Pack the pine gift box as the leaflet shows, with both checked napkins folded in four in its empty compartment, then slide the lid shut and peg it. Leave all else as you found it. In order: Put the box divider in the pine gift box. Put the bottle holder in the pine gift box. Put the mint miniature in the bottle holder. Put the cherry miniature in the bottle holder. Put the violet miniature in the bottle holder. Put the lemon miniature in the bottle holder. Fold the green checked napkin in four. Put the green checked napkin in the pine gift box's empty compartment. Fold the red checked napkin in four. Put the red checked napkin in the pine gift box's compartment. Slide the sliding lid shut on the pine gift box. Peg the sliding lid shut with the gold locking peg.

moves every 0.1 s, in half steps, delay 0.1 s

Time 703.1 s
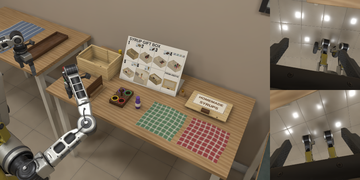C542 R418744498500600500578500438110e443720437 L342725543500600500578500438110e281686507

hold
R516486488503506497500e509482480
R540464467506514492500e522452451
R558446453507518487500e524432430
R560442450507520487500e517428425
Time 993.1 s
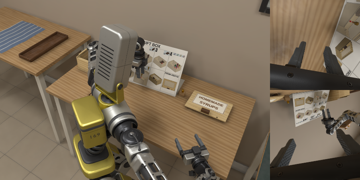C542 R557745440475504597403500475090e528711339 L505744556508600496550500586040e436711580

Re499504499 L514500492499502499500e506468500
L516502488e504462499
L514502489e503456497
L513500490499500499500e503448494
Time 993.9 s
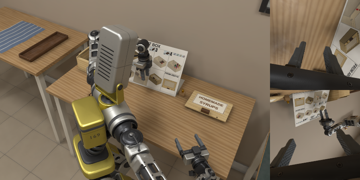C542 R557745440475504597403500475090e527712339 L513745552509599495551500586040e440691578

L526502486500500497500e524452485
L524504485500500497500e526458486
L532504481499500499500e536456482
L556506469497500497500e564440469
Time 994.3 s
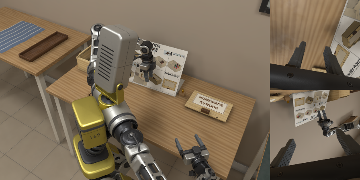C542 R557745440475504597403500475090e528711339 L518745549510599495551499586040e445680575

L579508458499500496500e587438458
L590510455497500494500e597456457
L593512455496500493500
L593514458496500493500
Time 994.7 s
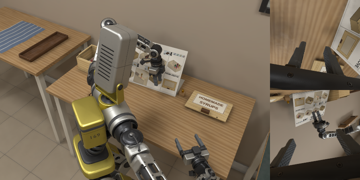C542 R558745440475504597403500475090e527711339 L533747541512599493550500586040e463668567

L593516461496500493500
L594514465496502493500
L593514467496502493500
L593518467496500493500
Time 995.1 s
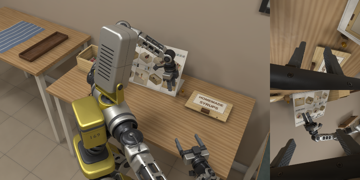C542 R557745440475504597403500475090e527711339 L556751532517598490551500586040e485672559

L594520465496500493500
L594522465494500494500e573538455
L593526467496500496500
L588532468499500496500
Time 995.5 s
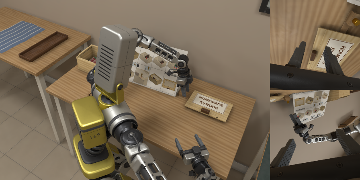C542 R557745440475504597403500475090e527711339 L574754525521597488551500586040e498677552

L580534471
L568532473
L556528477
L544524483
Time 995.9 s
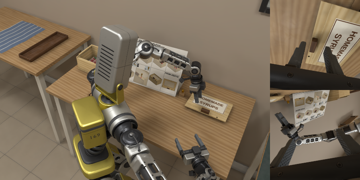C542 R558745440475504597403500475090e527712339 L592761519522597487551500586040e511689540

L533520488
L517512495
hold
hold
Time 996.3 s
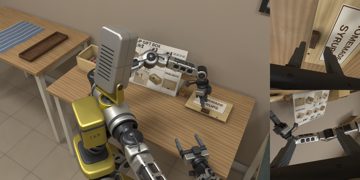C542 R558745440475504597403500475090e527712339 L599765516522597487551500586040e517697533

L500500500
L501506499500500500496
L503522494
L506538492500500500492
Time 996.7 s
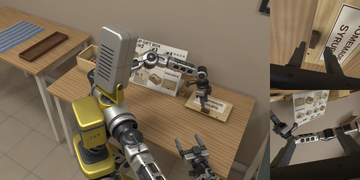C542 R557745440475504597403500475090e527712339 L599766516522597487551500586036e517698533

L509544492
L509540492
L507530493
L506520497500500500496
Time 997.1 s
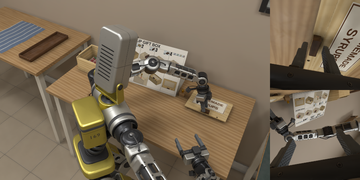C542 R557745440475504597403500475090e527712339 L601775514522597487551500586032e519704530

L504518499
L503516500
hold
hold
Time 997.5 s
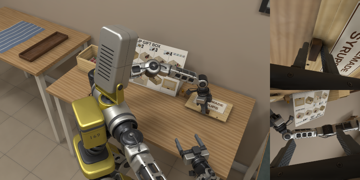C542 R557745440475504597403500475090e527712339 L601779513522597487551500586028e519708527

L500500500500500500491
hold
hold
L500500500500500500481
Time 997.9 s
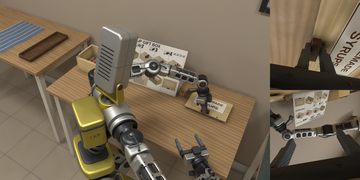C542 R557745440475504597403500475090e527712339 L601779513522597487551500586019e519708527

hold
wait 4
L500494500
L500490500
L500486500
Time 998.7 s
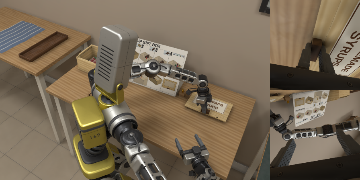C542 R557745440475504597403500475090e527712339 L601778513522597487551500586017e519708527

L501484499
L496476496e497472506
L492466491
L487460493501500499500
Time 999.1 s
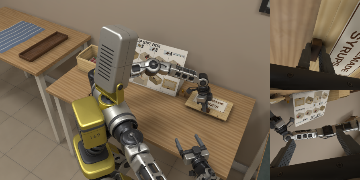C542 R558745440475504597403500475090e527711339 L601775513522597487551500586017e519705528

L487460493
L489460491
L489464491
L494478494
